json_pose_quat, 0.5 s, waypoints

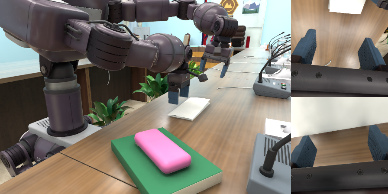R 561 155 43, 0 0 -100, -2 -100 0, 94. L 657 266 140, -20 0 -98, -98 2 20, 77. Camera 856 -574 291, -51 81 -30, 85 53 -1
{"right": {"position": [0.561, 0.155, 0.043], "rotation": [0.000, 1.000, -0.008, 0.001], "gripper": 0.094}, "left": {"position": [0.657, 0.266, 0.140], "rotation": [0.070, 0.697, -0.710, -0.071], "gripper": 0.077}}

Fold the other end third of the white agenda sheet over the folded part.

{"right": {"position": [0.564, 0.188, 0.009], "rotation": [0.001, 1.000, -0.009, 0.000]}, "left": {"position": [0.636, 0.323, 0.171], "rotation": [0.000, 0.701, -0.713, 0.001], "gripper": 0.094}}
